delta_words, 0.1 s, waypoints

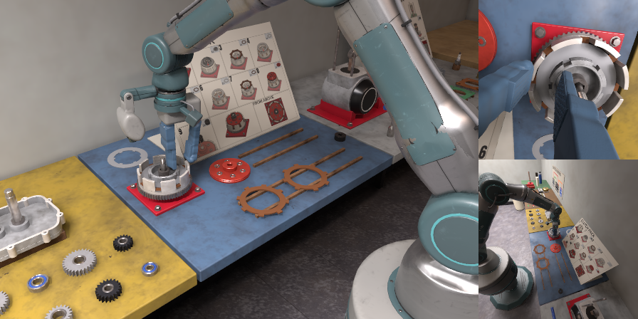R -139 508 817, -2 100 -2, -86 -2 -51, 28. Base. Camera 584, 1 52 85, 100 -1 0

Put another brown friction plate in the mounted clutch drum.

R right 1 up 22 away 1 tipaway 0
